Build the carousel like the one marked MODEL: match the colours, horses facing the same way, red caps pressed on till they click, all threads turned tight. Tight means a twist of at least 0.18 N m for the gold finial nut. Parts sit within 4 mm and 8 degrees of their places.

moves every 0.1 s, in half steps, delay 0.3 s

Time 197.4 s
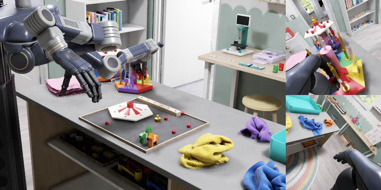C521 R453605537502600500593498463096t515488623i521606624m504606625r487607622l472604602e473579601 L498673805511596524569510428013t515468625i524440625m506440625r490457556l478458551e465640714

Lr500502504l500502504
Lm500499500r500501504l500501503
L504504502r500502507l501502506
hold
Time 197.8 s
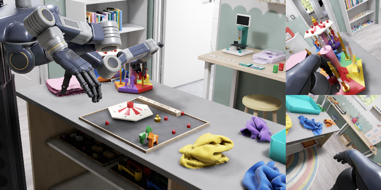C521 R453605537502600500593498463096t515488623i521606624m504606625r487607622l472604602e473579601 L498673805512596524569510428019t515471625i524437626m506437625r490457556l478458551e465640714

Lr500500504l500500503
Lr500500502l500500502
Lr500500502l500500502
L506492500t500503500i500496500m500496500
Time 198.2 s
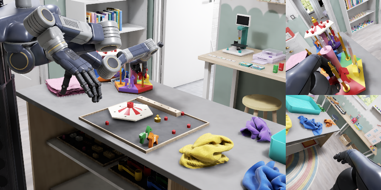C521 R453605537502600500593498463096t515488623i521606624m504606625r487607622l472604602e473579601 L498673805512596524569510428020t515471625i524436626m506436625r490459562l479460556e465640713

L506472498r500500502
L506448496500502500500t500503500
L506426496e514480480
L508414490498506502500
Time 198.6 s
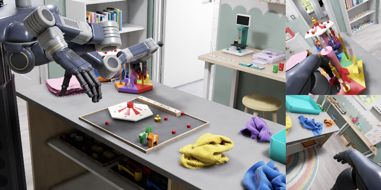C521 R453605537502600500593498463096t515488623i521606624m504606625r487607622l472604602e473579601 L498671805512596524569510428023t515472625i524435626m506434625r490459565l478460559e465640713

L506410482498510502500
L508426462500520500500
L511462430498536500500
L511492408498546502500
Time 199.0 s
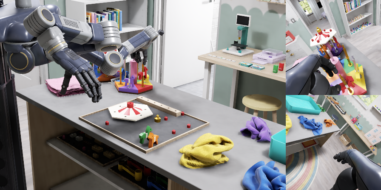C521 R453605537502600500593498463096t515488623i521606624m504606625r487607622l472604602e473579601 L498653803512596523566510426027t515474625i524433626m506432625r490459566l478460559e468635712

L511506402498550502500e459544416
L513510404498550502500e455540421
L511512404498550502500
L513512404498550502500
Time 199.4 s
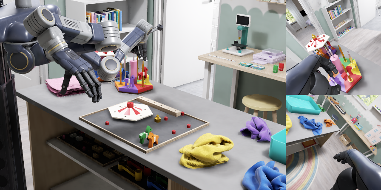C521 R453605537502600500593498463096t515488623i521606624m504606625r487607622l472604602e473579601 L500646786518597518542509410027t515474625i524432626m506432625r490459566l478460559e466638700

L513510404498550502500
L513512404496552502500
L513512404496552502500
L513512404498550502500
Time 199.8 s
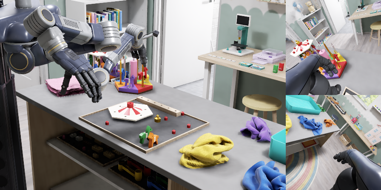C521 R453605536502600500593498463096t515488623i521606624m504606625r487607622l472604602e473579601 L502647763522597509504508400027t515474625i524432626m506432625r490459566l478460559e455647685

L515512402498550502500
L515512402498550504500e452518477
L513512404498550504500e456516480
L513512408498550502500
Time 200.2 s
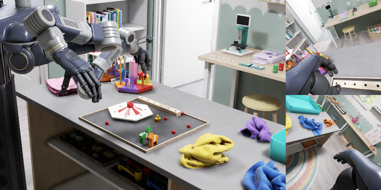C521 R453605536502600500593498463096t515488623i521606624m504606625r487607622l472604602e473579601 L504649741523597499465507407027t515474625i524432626m506432625r490459566l478460559e444653678

L513512412498546502500
L513510426498538502500
L511508444500530502500
L508506464500520502500
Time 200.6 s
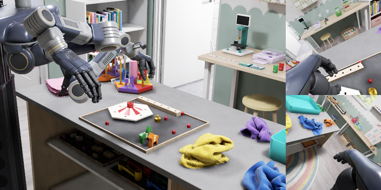C521 R453605536502600500593498463096t515488623i521606624m504606625r487607622l472604602e473579601 L506651719519598490432506427027t515474625i524432626m506432625r490459566l478460559e435657675

L506504486
hold
hold
hold
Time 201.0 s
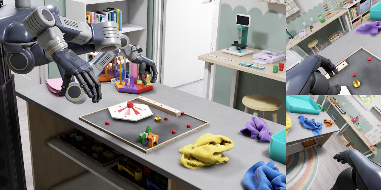C521 R453605536502600500593498463096t515488623i521606624m504606625r487607622l472604602e473579601 L507652707515598487419505442027t515474625i524432626m506432625r490459566l478460559e432658674

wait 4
L506504502
L510500498500502498500
L516494492500506496500
L524486484500508494500e496504504
L532480476500512490500e500504510
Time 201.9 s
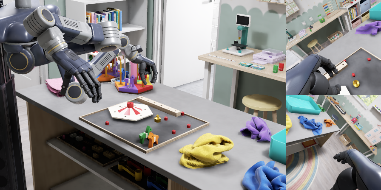C521 R453605536502600500593498463096t515488623i521606624m504606625r487607622l472604602e473579601 L507652707515598486419505442027t515474625i524432626m506432625r490459566l478460559e432658674

L536474468500516488500e502506512
L540468458500518486500e504506514
L545464450500520484500e508504516
L547462445502524482500e510504518
